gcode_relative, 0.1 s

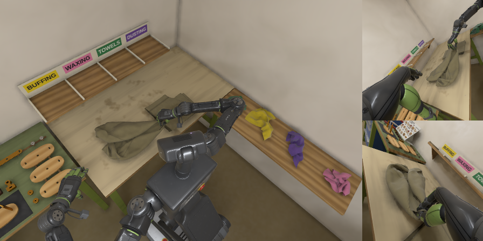R 382 -218 133, 14 10 -98, 78 60 18, 0, tips 15 40 124, 22 50 126, 5 50 127, -12 47 122, -28 86 110. L 308 327 323, 24 -28 -93, -61 70 -37, 96, tips 15 12 123, 21 -106 124, 4 -106 125, -13 -107 122, -28 -104 102. Base. Camera -154 280 1318, 33 -43 -84, -72 -69 7

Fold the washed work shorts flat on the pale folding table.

T1 G91 G1 X0.8 Y0.4 Z-0.3
T2 G91 G1 X0.3 Y0.3 Z0.2
